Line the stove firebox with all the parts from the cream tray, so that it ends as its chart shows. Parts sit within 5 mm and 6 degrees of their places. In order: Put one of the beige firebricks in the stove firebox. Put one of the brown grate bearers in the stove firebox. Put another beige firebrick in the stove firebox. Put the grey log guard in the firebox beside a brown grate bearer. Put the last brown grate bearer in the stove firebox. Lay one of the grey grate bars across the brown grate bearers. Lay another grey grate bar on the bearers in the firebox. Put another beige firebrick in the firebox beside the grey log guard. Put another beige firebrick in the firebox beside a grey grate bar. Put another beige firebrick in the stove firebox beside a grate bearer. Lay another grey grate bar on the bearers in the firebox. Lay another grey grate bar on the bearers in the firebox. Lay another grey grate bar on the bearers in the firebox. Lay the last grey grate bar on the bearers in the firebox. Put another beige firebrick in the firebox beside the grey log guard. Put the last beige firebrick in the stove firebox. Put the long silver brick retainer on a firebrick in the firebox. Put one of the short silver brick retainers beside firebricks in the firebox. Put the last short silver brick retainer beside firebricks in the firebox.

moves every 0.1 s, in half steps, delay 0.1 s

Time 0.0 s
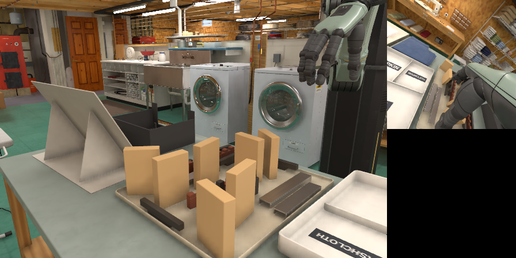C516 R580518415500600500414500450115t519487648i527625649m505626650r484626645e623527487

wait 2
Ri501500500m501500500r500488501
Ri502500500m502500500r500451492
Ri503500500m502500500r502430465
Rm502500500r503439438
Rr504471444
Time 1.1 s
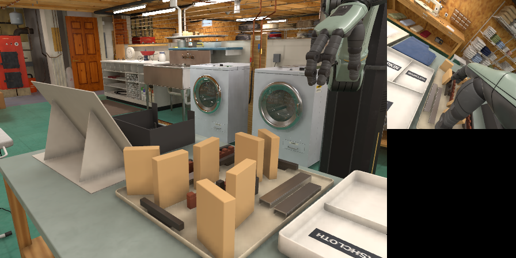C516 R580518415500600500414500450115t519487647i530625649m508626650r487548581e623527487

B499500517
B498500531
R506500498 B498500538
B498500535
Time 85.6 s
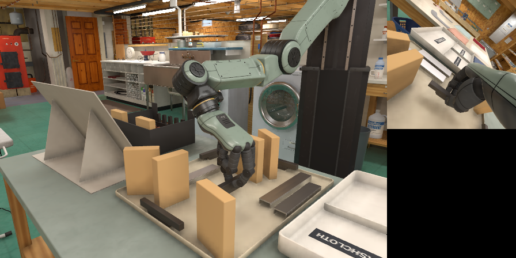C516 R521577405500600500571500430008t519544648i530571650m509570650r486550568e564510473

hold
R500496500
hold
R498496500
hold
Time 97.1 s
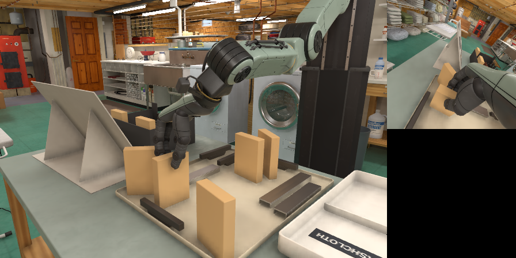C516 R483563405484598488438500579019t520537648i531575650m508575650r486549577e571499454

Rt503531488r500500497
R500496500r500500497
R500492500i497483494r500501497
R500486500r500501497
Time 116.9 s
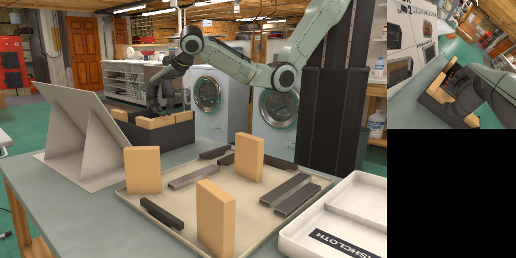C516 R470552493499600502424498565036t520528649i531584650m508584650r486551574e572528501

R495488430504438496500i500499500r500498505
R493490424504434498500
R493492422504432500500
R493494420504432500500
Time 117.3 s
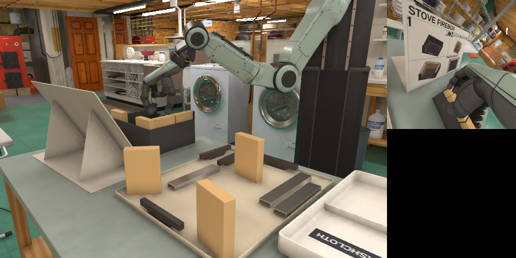C516 R469550477500600506403499522035t520529649i531583650m508584650r486548579e573528499

R495494420504432500500
R497496420504432500500
R495496422504432502500
R495496422504432502500
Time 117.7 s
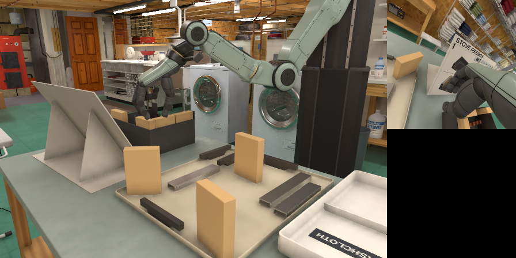C516 R468548459496599510405499470035t520529649i531583650m508584650r486548580e571526497

R495496422502432502500
R493496422502432504500
R495498422502432504500
R497498422502432504500
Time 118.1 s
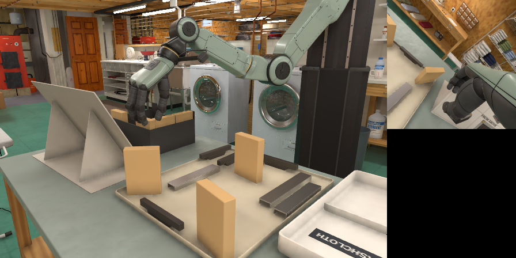C516 R466547442488599510433499426035t520529649i531583650m508584650r486548580e565521494

R495498424502432504500
R495502426500432504500
R497506432498438504500
R497512444498448504500
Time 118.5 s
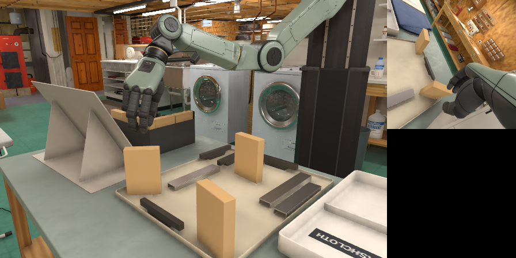C516 R465548425482598504479500402035t520529649i531583650m508584650r486548580e556510488

R499520462498464504500
R500526476498478502500
R502520490
R500506498500498500500
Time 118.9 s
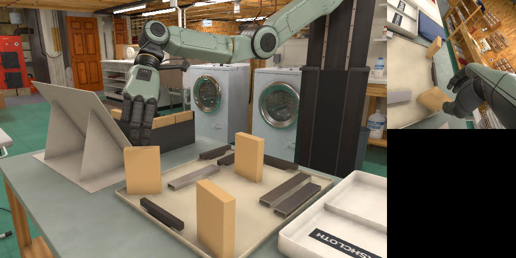C516 R465552417479598499503500400035t520529649i531583650m508584650r486548580e549499484

hold
hold
R502520498498498500500
R502540496498496500500
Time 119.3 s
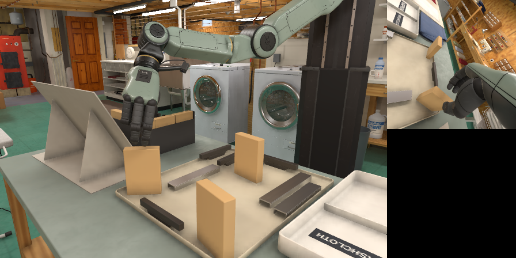C516 R465553417479598499503499400035t520529649i531583650m508584650r486548580e549498483

R500546498
R498540498
R500524500
R502506500
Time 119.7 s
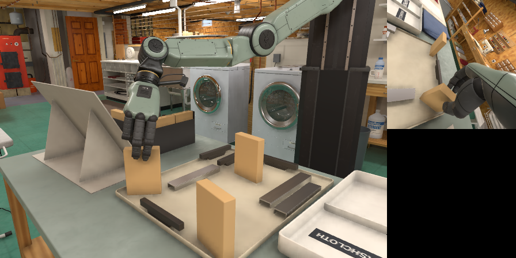C516 R465562416479598498505499400035t520529649i531583650m508584650r486548580e548497483

hold
hold
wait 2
R500502500
R498502500
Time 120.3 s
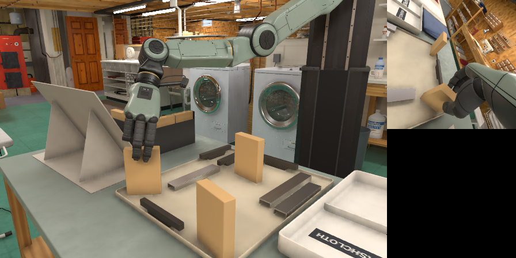C516 R465562416479598498505499400035t520529649i531583650m508584650r486548580e548497483

hold
hold
hold
Rt499503500i500498500m500497500
R500500500t499505500i500496500m500495500
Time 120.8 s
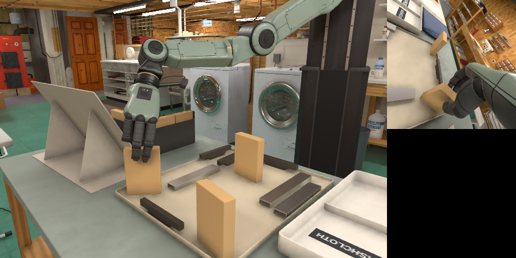C516 R465563416479598498505499400035t520529649i531583650m508584650r486548580e548496483

hold
Rt500504500i500496500m500495500
Rt500504500i500496500m500495500
Rt500504500i500496500m500495500
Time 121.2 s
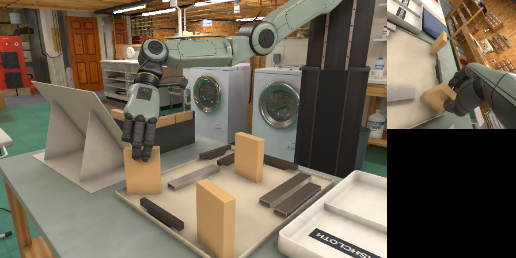C516 R465563416479598498505499400025t519534649i531578650m508578650r486548580e548496483

Rt500499500i500496500m500499500
Rt500502499i500501500
Rt501514496i499496498m499494497r500500498
Rt503527491i498490496m499488495r500500496
Rt504533488i498485495m499484493
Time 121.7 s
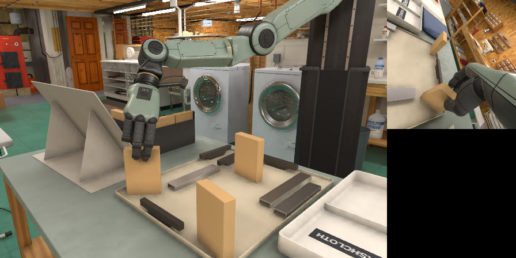C516 R465563416479598498505499400021t519536648i531576649m508576650r486548579e548496483

R500498500r500500496
R500496500r500500497
R500494500r500500497
R500486500r500501497
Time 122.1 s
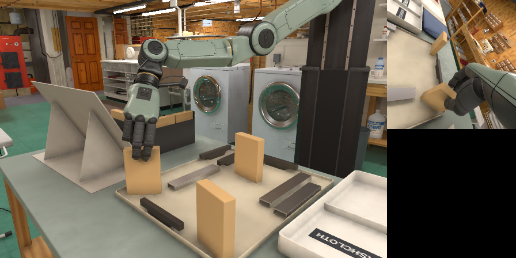C516 R465563416479598498505499400019t519537648i531575649m508575649r486548574e548496483

R500476500
R500462500r500501497
R502454500
R502468500r500501497
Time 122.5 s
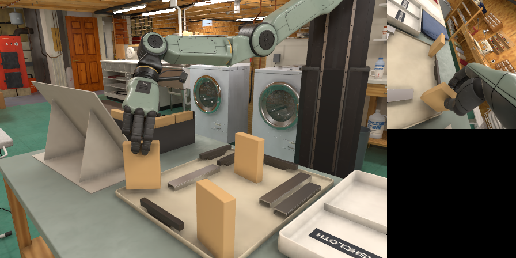C516 R465557416479598498505499400019t520537648i531576649m508575650r486549570e548497483

hold
hold
Rt503530488r500502499
hold
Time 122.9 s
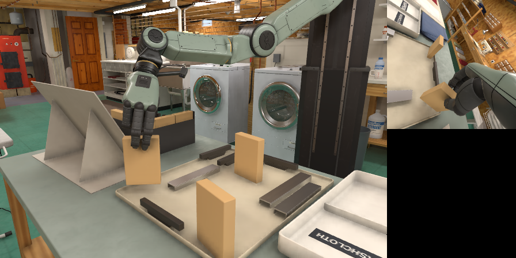C516 R465555416479598498505499400019t520537648i531576649m508575649r486550568e548497483

hold
R502492502
hold
hold
R502496500
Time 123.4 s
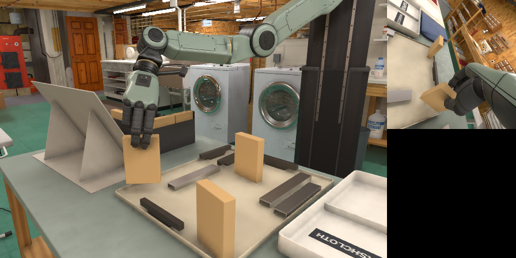C516 R465555416479598498505499400019t520538648i531576649m508576650r486552567e548497483

hold
hold
R506472514500502500500
R511450530500506500500
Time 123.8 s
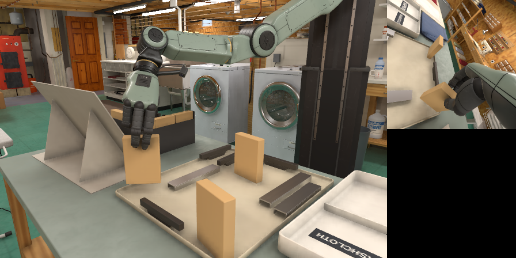C516 R465554417479598498505499400019t520538648i531576649m508576650r486552567e548497483

R515448548500510500500
R521456560500512498500
R521458566502512498500t502529489i497485495
R519454580502514498500
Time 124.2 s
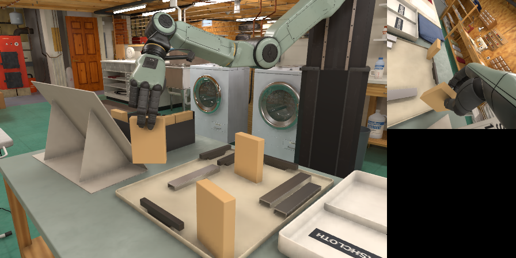C516 R469544428479598499497498400019t520538648i531576649m508576650r486552567e553507489

R516448600500520498500
R508448616500522498500
R498448624502522498500
R484452624502522498500
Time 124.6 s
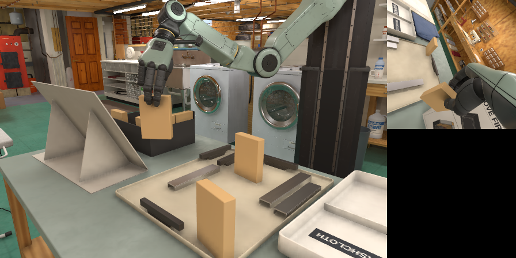C516 R471534450480598502483498402019t520538648i530576649m508575650r486552567e557515499

R472456622500522498500
R466464621502522500500
R464472625502522500500
R464480625502524500500
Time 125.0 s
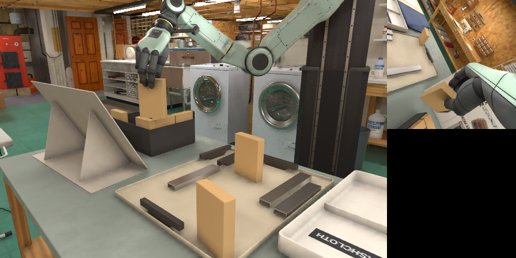C516 R464526477480598506466499406019t520538648i530576649m508575650r486552567e554514511

R464488627502524500500
R462508615500522500500
R460532599500522502500
R459558575500520502500
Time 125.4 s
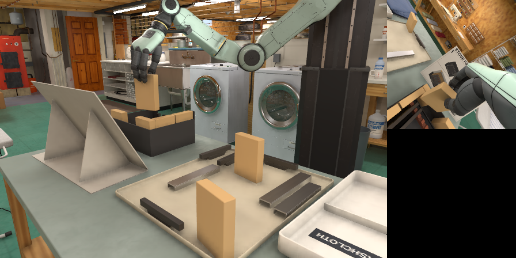C516 R455527504482598508450498413019t520538648i530576649m508575650r486552567e551512523

R457578551500518502500
R468578527500514502500
R482562510
R494536500502502504500
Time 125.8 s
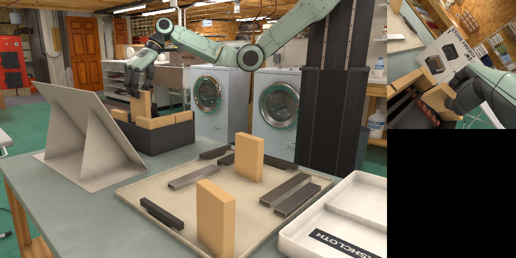C516 R447543515483598510440498420019t520538648i530576649m508575650r486552567e552512528

hold
Rt501529489
hold
R502498498
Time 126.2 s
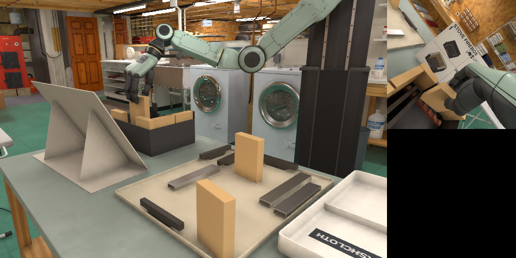C516 R446546515482598511440498420019t519538648i530576649m508575650r486552567e553513527

hold
hold
R502496498
hold
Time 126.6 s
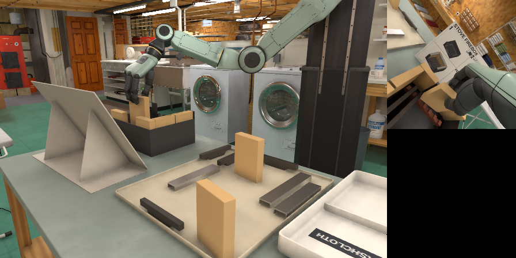C516 R446547514482598511440498420019t519538648i530576649m508576650r486552567e553514527

hold
R502496498
R502496496498502500500
R494498490
R484500486500500500500
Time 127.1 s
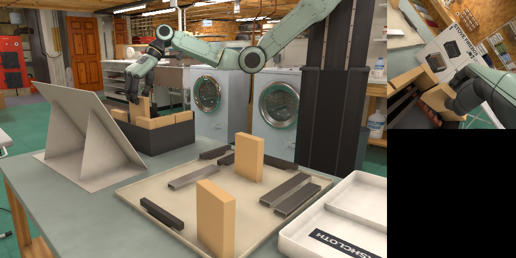C516 R446547514482598510439497420019t519538648i530576649m508576650r486552567e553514527

R482498492500502500500
R486498500500504500500
R490500498500510502500
R490502490498516504500
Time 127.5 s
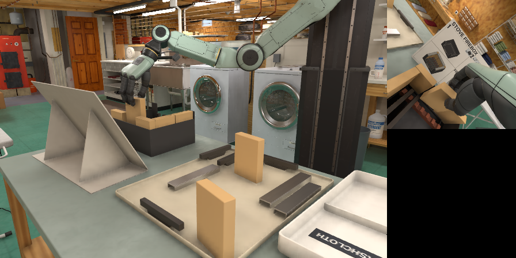C516 R443548512483598510438498421019t519538648i530576649m508576650r486552567e551511526

R490512482498516502500
R488524482500512502500
R492532488498508502500
R498534496498504504500
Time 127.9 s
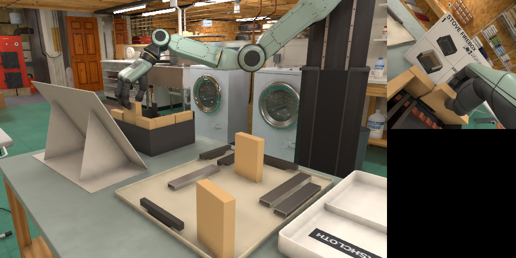C516 R440552509483598511430496429019t519538648i530576649m508576650r486552567e552512524

R502530500
R502522500
R500516498500498500500
R500514498502498498500
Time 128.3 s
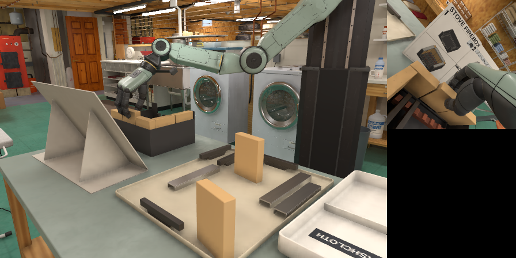C516 R439559509482598511429494430019t519538648i530576649m508576650r486552567e553514523

R498510498502500496500
R500506498502500498500
R502500498502500500500
Rt501528490i499485495m499484493
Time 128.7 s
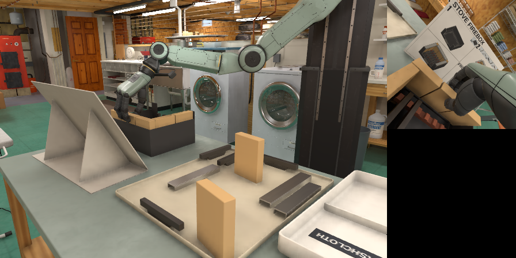C516 R439563508484598512429497430019t519538648i530576649m508575650r486552567e552513523

hold
hold
R500500500t500515496i499492498m500492497
Rt500501500i499500500m500501500
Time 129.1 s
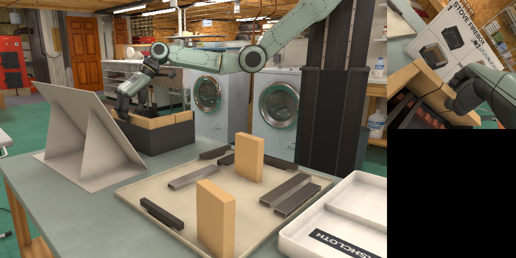C516 R439563508484598513429497430019t519537648i530575649m508575650r486552567e552513523

R502498500t500500499i499501500
R502496500i500501500m500501500
R502492500t500500499i500501500
R502486500i500501500m500501500
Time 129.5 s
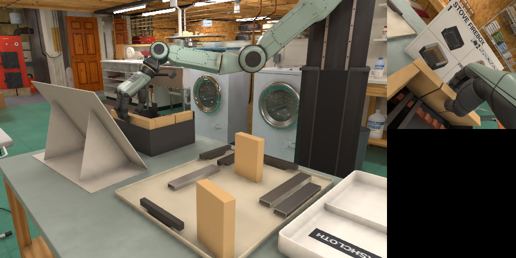C516 R439562508484598512429497430023t519535648i530577650m508577650r486552567e552513523

R502478500t500496500i500505499m500505499r500500501
R504470500500502498500t501493501i500506500m500507500r500498505
R514464492500508498500t501494501m500505500r500499506
R528464484498516498500i501502501r500499506
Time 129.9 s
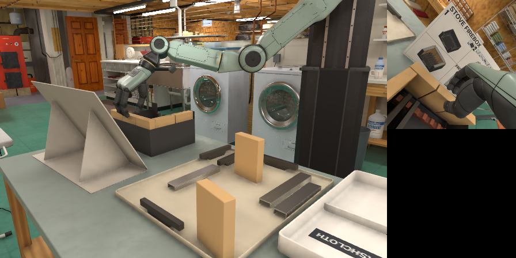C516 R440556508484598513428497431033t519530648i530583649m508583650r486551570e552513523

R548474475498528498500i501500500r500499506
R565482469498536496500r500498505
R575488463496542496500r500498505
R585492459496550496500
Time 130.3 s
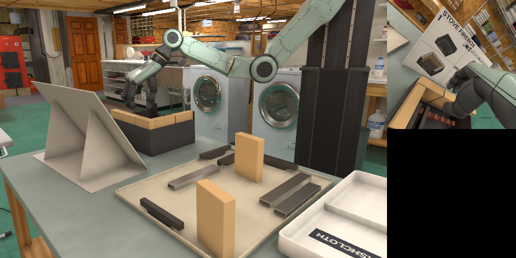C516 R451551503489598513414497449036t520528649i531583650m508584650r486549578e561522518

R595498456496554494500
R599502452494558496500
R603508450494562496500
R603522452494562496500
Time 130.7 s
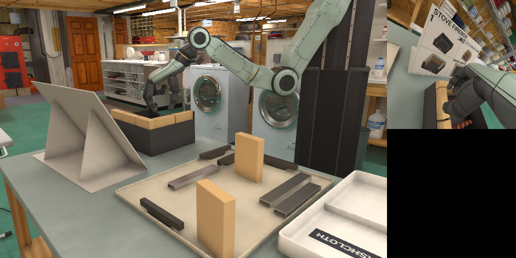C516 R473551493496599511401497490036t520528649i531583650m508584650r486548580e577533510

R599536458492562498500
R597546464492564498500
R593552468494562500500
R589558468496560500500
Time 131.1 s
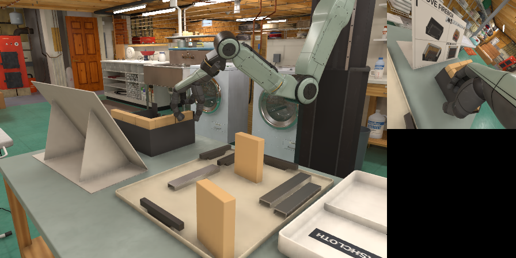C516 R495558484500600505407498537036t520528649i531583650m508584650r486548580e594540505

R587564467494560500500
R581568469494556500500
R556562479498538500500
R532552491500522500500
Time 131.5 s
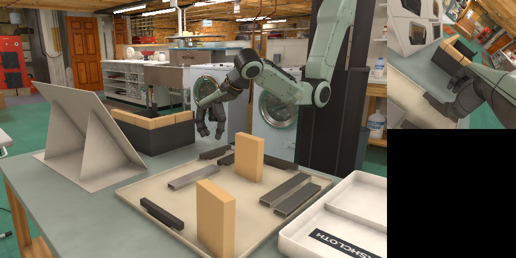C516 R513572478499600501431499573036t520528649i531583650m508584650r486548580e605543504

R514530496
hold
hold
hold
R500502500
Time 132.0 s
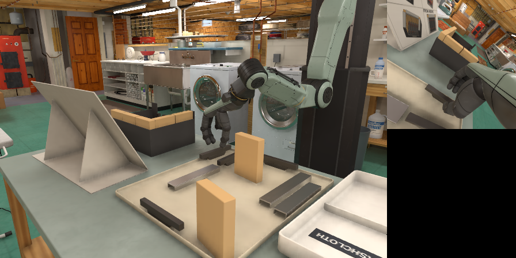C516 R516577477500600501436499577036t520528649i531583650m508584650r486548580e607544504

Rt500502500i500499500m500498500
R498512500t500505500i500496500m500495500
R496524498498500500500
R496530498t500503499i500499500m500499499
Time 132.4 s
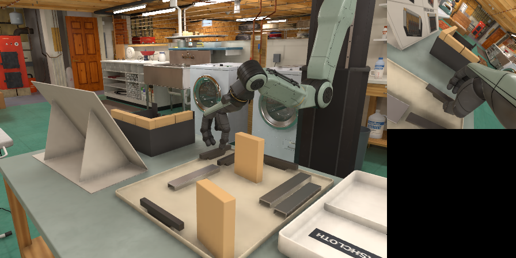C516 R516579477500600501436499577030t520531649i531581650m508581650r486548580e607544504

R498526500t501511497i499495499m500495498r500500497
R500514500t500501500i499500500m500499500r501500500
R502504500t500506499i500497499m500496499r500500499
Rt500510498i500495499m500495499r500500497
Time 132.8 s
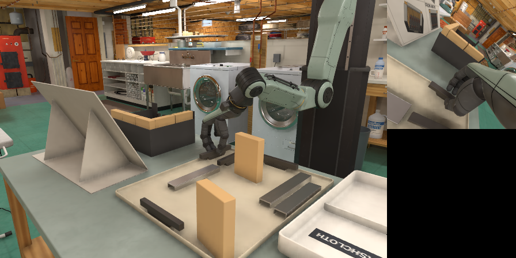C516 R515584477500600500436500577021t520538647i530578649m508577649r487548579e607544505

Rt500498501i501501501m500501501r500500501
Rt499493501i500502501r500500502
Rt499489502m500505501
Rt500495501m500502500
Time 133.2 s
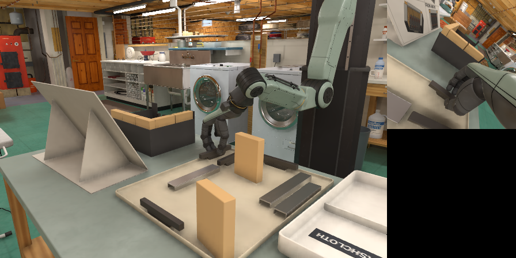C516 R515584477500600500436500577022t520536648i531578650m508577650r487548579e608544505

R498498502
hold
Rt500501500
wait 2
Rt500504500i500497500m500497500
R502500500t500505500i500496500m500496500
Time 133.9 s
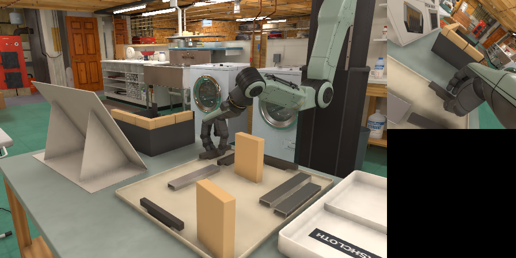C516 R515584477500600500436500577026t520534649i530578650m508579650r487548580e607544505

Rt500505500i500496500m500496500
Rt500505500i500496500m500496500
Rt500505500i500496500m500496500
Rt500505500i500496500m500496500
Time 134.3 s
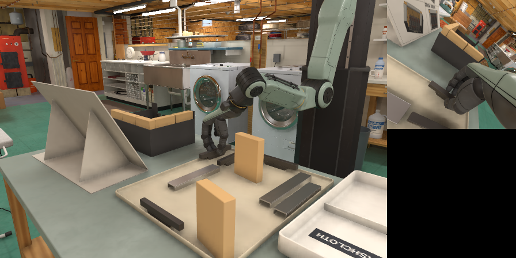C516 R515584477500600500436500577016t520539649i530574650m508574650r487548580e608544505

Rt499500500i500495500m500495500
Rt500501499i500499500m499500500
Rt501513496i499494498m500495498r500500498
Rt503526490i498490496m499491495r500500496
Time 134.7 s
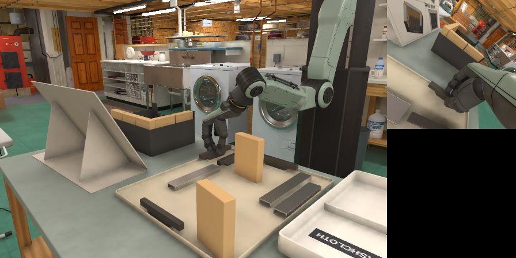C516 R515584477500600500436500577012t520540649i531571650m508571650r487548580e608544505

Rt504534486i497485494m499486493
Rt504532487r500500496
R500498502i498484494m499486493r500500497
R500494502r500500497
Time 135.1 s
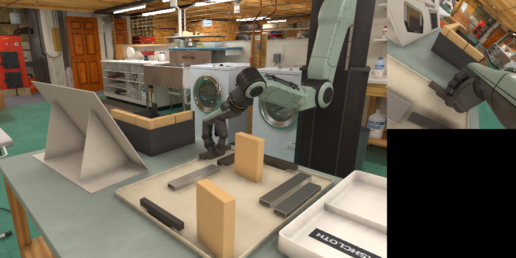C516 R515584477500600500436500577008t520544648i530571650m507571649r487548576e608544505

R500488500r500500497
R500478500
R500468500r500501497
R500460500
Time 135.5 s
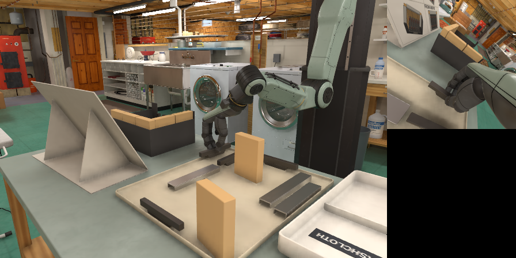C516 R515582477500600500436500577008t520544648i531570650m507571649r487548572e607544505

R500472500r500501497
hold
Rr500501498
hold
